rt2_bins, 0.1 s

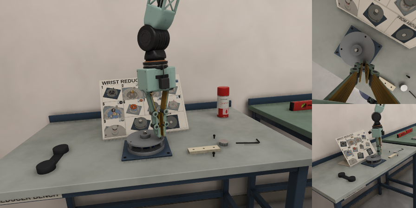R 489 -459 88, 0 1 -100, -90 -43 0, 8. Base. Camera 548 222 367, -7 -97 -25, -99 9 -6

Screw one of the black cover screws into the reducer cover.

0 129 129 127 128 128 128 255 128 128 128
